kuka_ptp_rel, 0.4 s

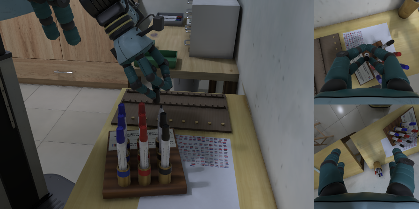R joints 92 37 -66 78 86 -115 -49, 536 -221 1137, 0 0 -100, 0 100 0, 112, tips 19 -66 131, 19 66 131, -19 66 131, -19 -66 131. L joints 41 19 -53 110 12 -103 154, 526 82 955, 58 11 -81, 19 -98 0, 0, tips 19 5 130, 19 -6 130, -19 -11 131, -19 12 131. Torso joints 722. Base. Camera 822 -383 1241, -47 72 -51, 84 55 0

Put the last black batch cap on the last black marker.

L: PTP_REL {A1 0.07, A2 -0.03, A3 0.24, A4 -1.77, A5 0.00, A6 1.61, A7 -0.61}
L: GRIP(0.2)
L: SET_thumb({thumb_x 0.0, thumb_y -0.2, thumb_z -1.0})
L: SET_index({index_x 0.0, index_y 1.3, index_z -1.0})
L: SET_middle({middle_x 0.0, middle_y 1.5, middle_z -0.9})
L: SET_ring({ring_x 0.0, ring_y -1.4, ring_z -0.9})
